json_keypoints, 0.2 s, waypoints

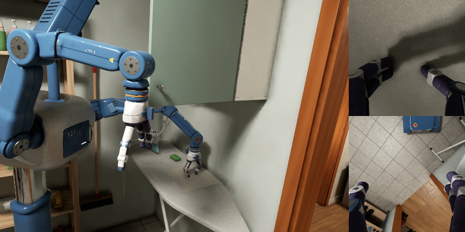R 545 -226 1331, 0 0 -100, 0 100 0, 126, tips 0 -75 146, 12 74 147, -12 74 147. L 575 523 896, -1 -2 -100, 70 71 -2, 46, tips 0 32 145, 12 -31 147, -12 -31 147. Camera 800 -769 1601, -26 93 -26, 96 29 7
{"right": {"points": [545.7, -225.6, 1450.7, 545.4, -298.6, 1330.7, 545.4, -152.5, 1330.8], "thumb": [0.0, -74.9, 145.6], "index": [11.5, 73.6, 146.7], "middle": [-11.5, 73.6, 146.7]}, "left": {"points": [576.5, 525.3, 1016.4, 598.1, 546.5, 895.7, 552.2, 499.8, 897.1], "thumb": [0.0, 31.7, 144.9], "index": [11.5, -31.0, 146.5], "middle": [-11.5, -31.0, 146.6]}}

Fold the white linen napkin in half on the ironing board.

{"right": {"points": [546.8, -224.8, 1450.6, 546.6, -297.9, 1330.6, 546.6, -151.8, 1330.6]}, "left": {"points": [576.2, 525.2, 1011.9, 588.7, 537.4, 891.3, 558.5, 506.8, 892.7], "thumb": [0.0, 17.7, 141.9], "index": [11.5, -19.3, 144.0], "middle": [-11.5, -18.8, 144.2]}}
